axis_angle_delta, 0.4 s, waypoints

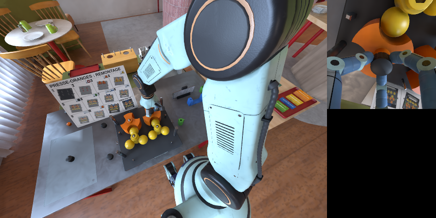R 379 122 932, 0 0 -100, 4 100 0, 29, tips 0 -22 146, 19 11 145, -19 11 145. Base. Camera 38 183 1489, 49 -21 -85, -38 -92 0

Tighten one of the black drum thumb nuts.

position: 0.0 0.0 -0.1; rotation: 0.00 0.00 -1.00 30.0; gripper: 1.4; thumb: 0.0 0.8 -0.3; index: -0.8 -0.6 -0.4; middle: 0.8 -0.5 -0.3
base: 0.0 0.0 0.0
